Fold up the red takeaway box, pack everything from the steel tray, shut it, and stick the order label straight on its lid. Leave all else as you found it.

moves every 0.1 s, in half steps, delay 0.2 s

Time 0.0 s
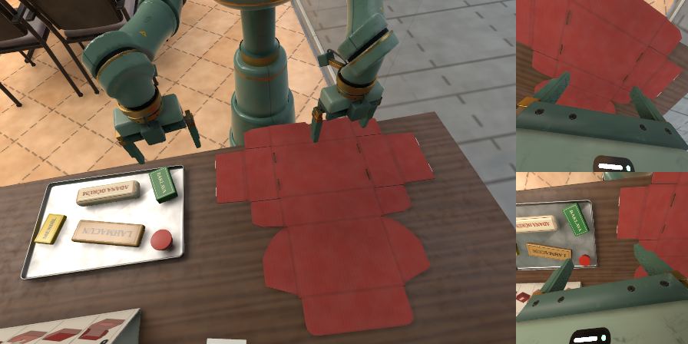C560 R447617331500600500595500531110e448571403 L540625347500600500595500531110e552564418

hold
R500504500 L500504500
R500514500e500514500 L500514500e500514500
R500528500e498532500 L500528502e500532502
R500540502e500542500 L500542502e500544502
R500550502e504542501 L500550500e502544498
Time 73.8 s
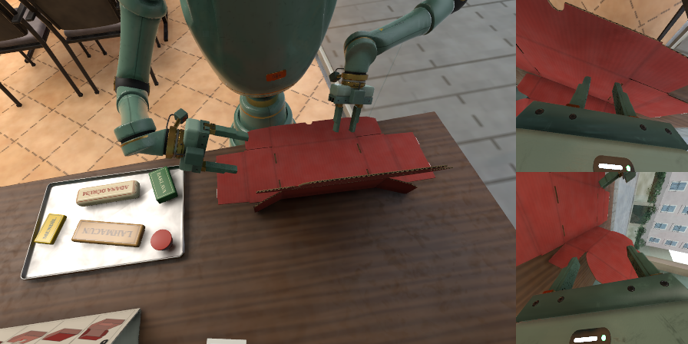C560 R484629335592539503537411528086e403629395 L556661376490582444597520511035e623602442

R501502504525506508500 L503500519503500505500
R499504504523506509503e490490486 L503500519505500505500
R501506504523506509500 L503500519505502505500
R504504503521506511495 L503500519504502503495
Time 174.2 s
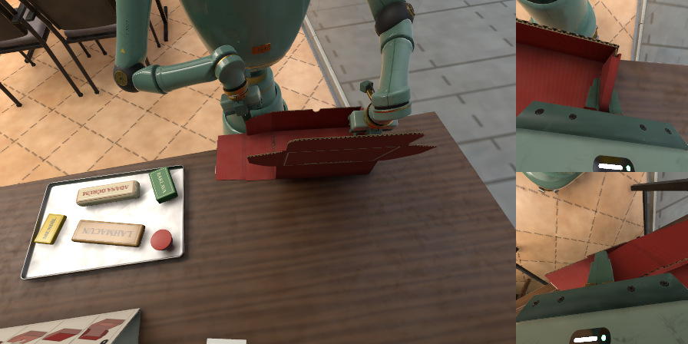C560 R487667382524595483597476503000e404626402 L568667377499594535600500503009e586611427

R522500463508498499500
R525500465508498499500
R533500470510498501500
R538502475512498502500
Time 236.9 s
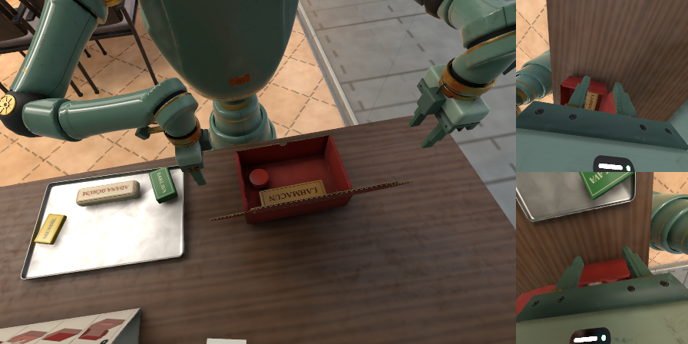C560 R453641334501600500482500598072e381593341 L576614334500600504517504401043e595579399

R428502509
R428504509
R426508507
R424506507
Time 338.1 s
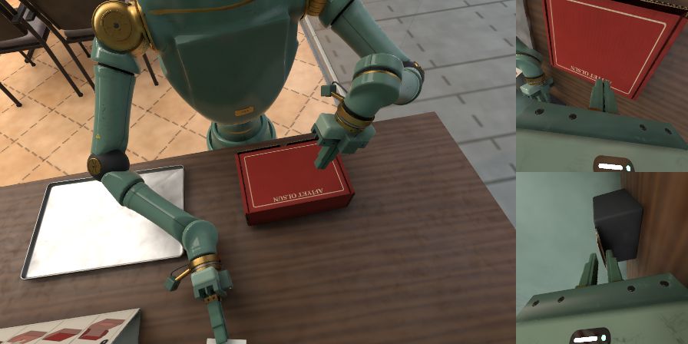C560 R475652243533500405500600500016e400638337 L528634329469593482593534516001e585623384

hold
hold
R500500500
hold
hold
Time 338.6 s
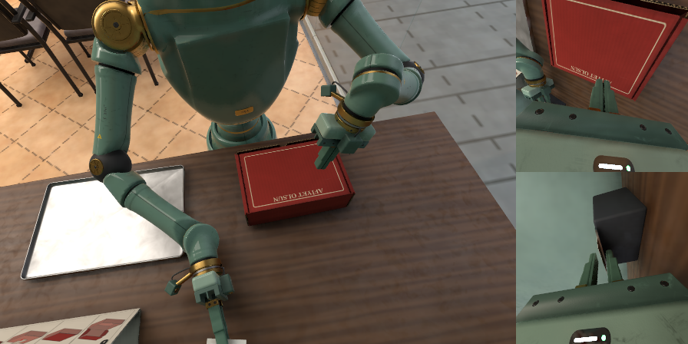C560 R476652241532500405500600500016e402637336 L528634329469593482593534516001e585623384

hold
R500498502500500498497
hold
R500498502500498500497
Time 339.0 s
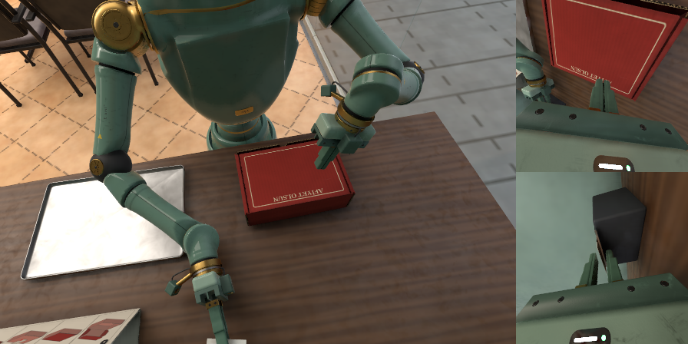C560 R476652241532500405500600500013e402638336 L528634329469593482593534516001e585623384

hold
R498498500500500500497
hold
R500498500500500500497
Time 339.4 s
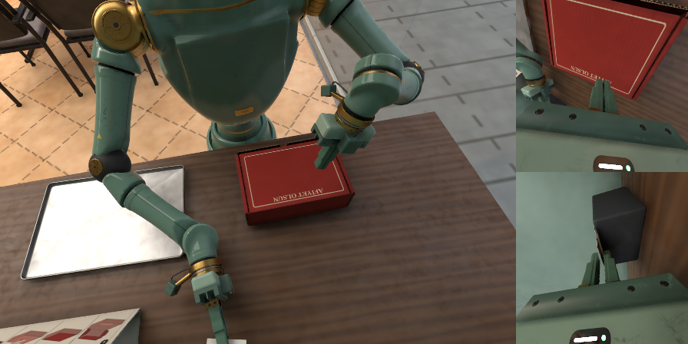C560 R476652241533500406500600500005e402637336 L528634329469593482593534516001e585623384

hold
hold
R500500502
hold
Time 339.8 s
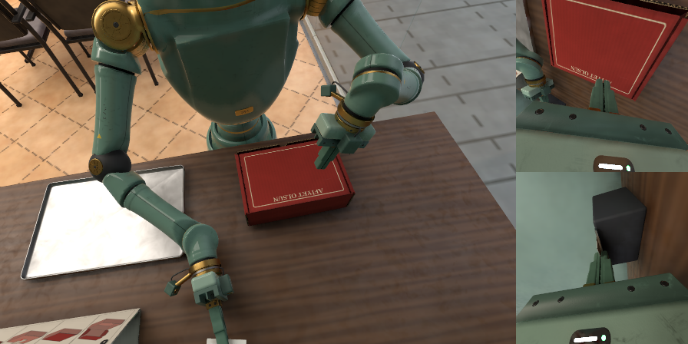C560 R476652241533500406500600500000e402637336 L528634329469593482593534516001e585623384

hold
hold
hold
R502496502
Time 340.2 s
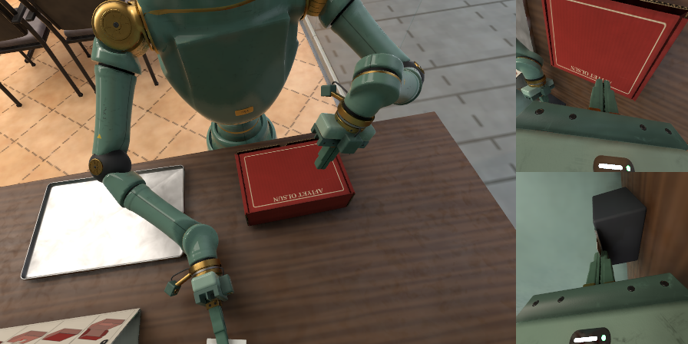C560 R476652241533500406500600500000e402637336 L528634329469593482593534516001e585623384

R501492504
R501486506
R499482508
R499480506
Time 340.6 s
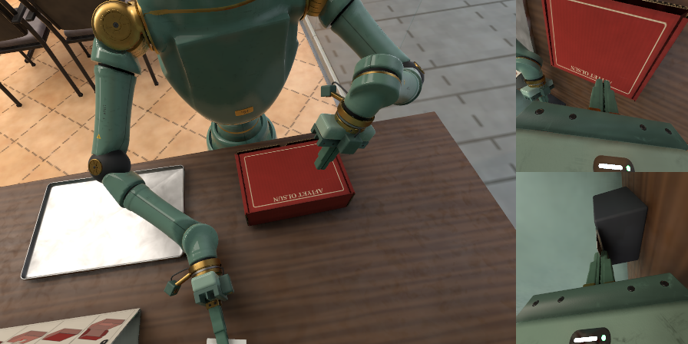C560 R476651241533500406500600500000e401637336 L528634329469593482593534516001e585623384

R501480506
R501480508
R501480510
R502480512e490490497
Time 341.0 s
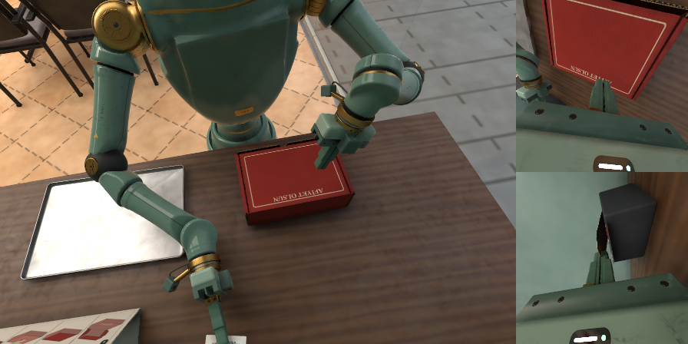C560 R476647243533500406500600500000e399636336 L528634329469593482593534516001e585623384

R502480512
R500480512
R498482512
R500482512
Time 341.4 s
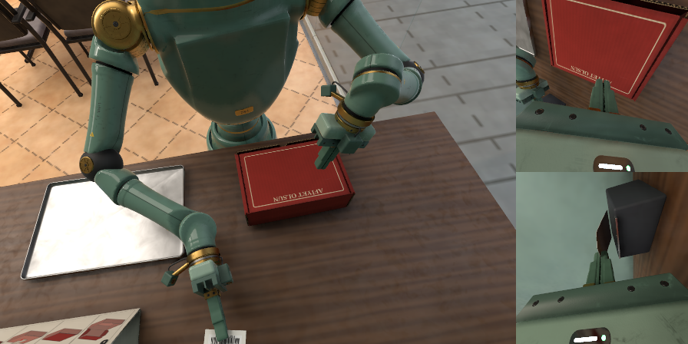C560 R476643245533500406500600500000e397635336 L528634329469593482593534516001e585623384

R500482514
R500484514
R500488512
R501492510
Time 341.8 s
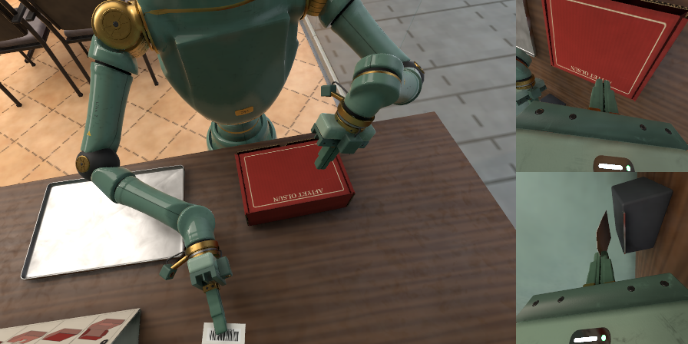C560 R476639248533500406500600500000e395634336 L528634329469593482593534516001e585623384

R501494508
hold
hold
hold
